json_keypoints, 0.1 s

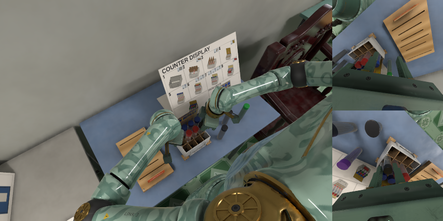R 342 -14 121, 13 12 -99, -71 70 -1, 29. L 349 166 160, 10 -10 -99, 70 71 0, 50. Base. Camera 103 323 893, 43 -27 -86, -56 -83 -2
{"right": {"points": [327.2, -27.8, 239.3, 359.9, -31.2, 121.3, 324.8, 3.7, 120.9]}, "left": {"points": [336.5, 177.3, 278.5, 373.8, 190.6, 159.9, 324.3, 140.6, 159.5]}, "base": [0.0, 0.0, 0.000]}

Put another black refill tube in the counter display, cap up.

{"right": {"points": [323.9, -50.4, 266.8, 363.6, -62.1, 148.7, 314.2, -11.8, 148.2]}, "left": {"points": [334.8, 163.0, 279.6, 372.2, 176.3, 161.0, 322.6, 126.4, 160.6]}, "base": [0.1, -0.1, 0.000]}
